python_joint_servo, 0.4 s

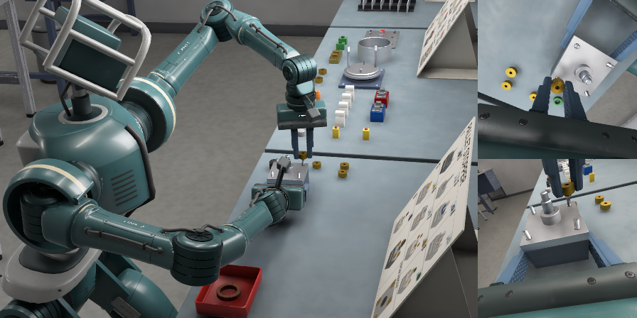R joints 84 11 -102 93 -37 10 -63, 398 218 28, -4 95 -30, 100 5 0, 84. L joints -39 129 43 108 118 -79 148, 426 280 90, 0 0 -100, -95 -30 0, 20. Torso joints 280. Base. Camera 798 -1342 943, -28 84 -46, 96 28 -7
right.servo_j([1.463, 0.191, -1.780, 1.630, -0.640, 0.170, -1.095])
right.gripper.move(0.084)
left.servo_j([-0.674, 2.255, 0.744, 1.876, 2.055, -1.373, 2.589])
left.gripper.move(0.020)
torso.move(0.280)
base.move(0.000, 0.000, 0.000)

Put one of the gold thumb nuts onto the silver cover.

right.servo_j([1.457, 0.194, -1.775, 1.632, -0.642, 0.169, -1.100])
right.gripper.move(0.074)
left.servo_j([-0.680, 2.252, 0.737, 1.884, 2.045, -1.360, 2.592])
left.gripper.move(0.000)
